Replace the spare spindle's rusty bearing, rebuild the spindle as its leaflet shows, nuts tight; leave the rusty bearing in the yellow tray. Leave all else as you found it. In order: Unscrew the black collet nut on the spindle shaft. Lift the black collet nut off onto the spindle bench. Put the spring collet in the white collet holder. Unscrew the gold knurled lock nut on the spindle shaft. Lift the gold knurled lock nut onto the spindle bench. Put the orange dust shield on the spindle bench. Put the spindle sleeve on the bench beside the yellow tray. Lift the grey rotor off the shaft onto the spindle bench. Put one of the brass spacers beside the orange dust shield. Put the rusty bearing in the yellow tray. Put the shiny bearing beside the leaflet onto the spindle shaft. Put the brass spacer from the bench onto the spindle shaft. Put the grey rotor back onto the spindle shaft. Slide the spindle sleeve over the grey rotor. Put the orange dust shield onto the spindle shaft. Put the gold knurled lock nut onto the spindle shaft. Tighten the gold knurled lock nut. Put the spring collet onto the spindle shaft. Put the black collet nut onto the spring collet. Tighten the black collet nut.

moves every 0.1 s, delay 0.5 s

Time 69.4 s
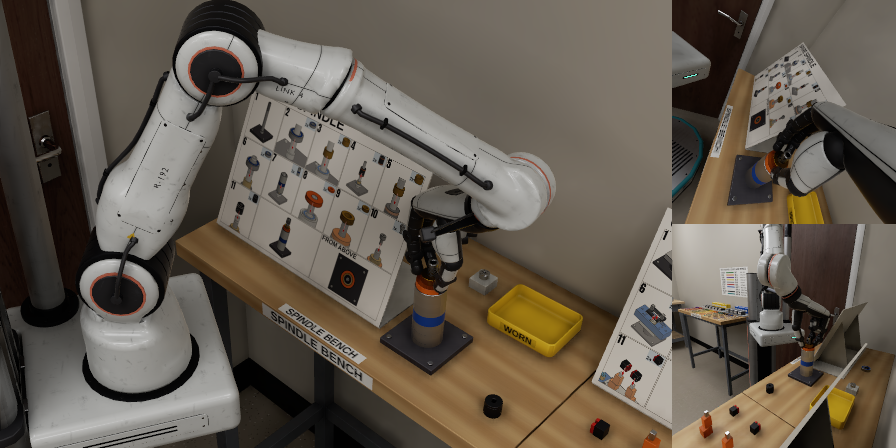C537 R538732530497600509462491592028t520538676i536586679m508590679r486561580l468560572e467624496

Rt501500500i498503500m501502500r500499503l501497505
Rt501504501i499498501r500500503l501498504
Rr500500503
R499499500498500499500t500502500l501500503
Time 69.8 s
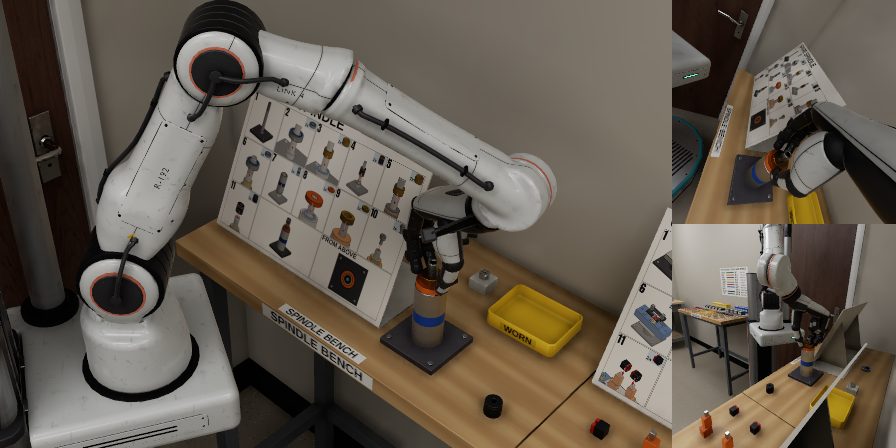C537 R538732530497600509462491592042t520533676i536595678m508597678r486559582l469558575e467624496

R500499501496500498500r500500503l500500502
R500498502496505498500
R500497502498513499500r500500502l500501501
R498497501499518500500
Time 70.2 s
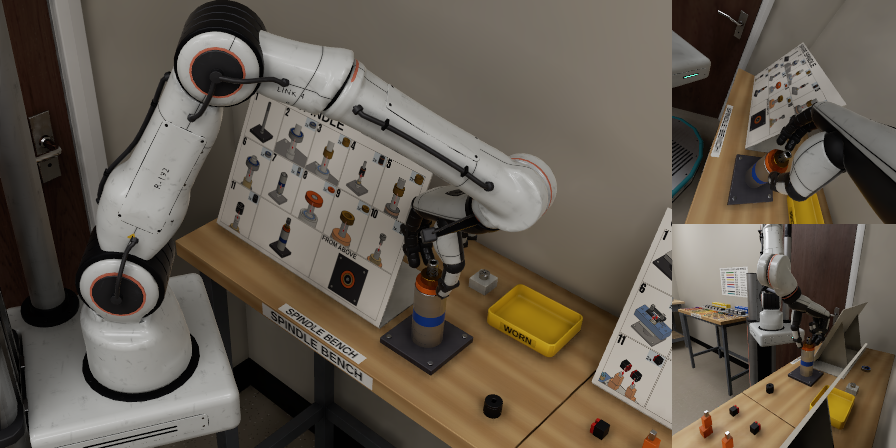C537 R538732530497600509462491592050t521530676i534602678m509601678r486557589l470555581e467624496

R498498501500519500500
R499499501500519499500
R499499500500519499500t500499500m500501500
R499498500500519499500t500493500i500506500m500506500
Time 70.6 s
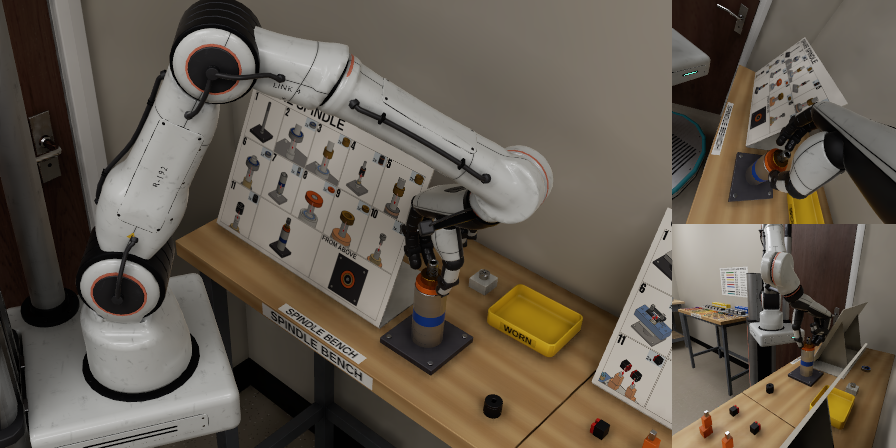C537 R539732530499600504464496593048t521532676i534601678m509601678r486557593l470555584e465623497

R500498501501519499500t500491500i500508500m500508500
R500499503501519499500t500493500
R500499503500519499500
R501499502499519499500
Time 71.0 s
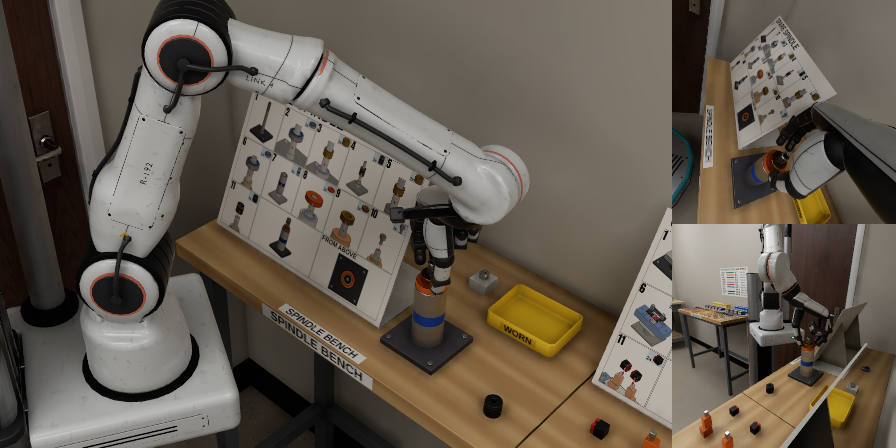C537 R539732531499600503495497600048t521532676i534601678m509601678r486557594l470556584e455620496

R502499502500519498500
R502500502497517500500
R501503502492515504500
R502504502489513506500
